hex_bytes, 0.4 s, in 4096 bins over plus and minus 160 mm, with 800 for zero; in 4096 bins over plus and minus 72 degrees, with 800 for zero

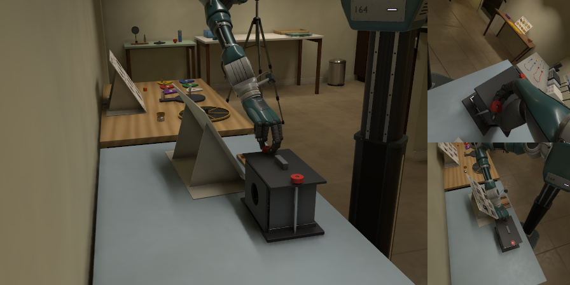R 140 410 1114, -1 100 0, 58 0 -81, 21, tips 16 29 124, 24 66 125, 6 66 125, -10 42 56, -22 41 51. Base. Camera 575, -1 33 94, 100 2 0

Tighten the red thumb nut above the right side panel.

80480780E805802A03EE77F27F37FF7F37E87F8800800800800800800800800800800800800
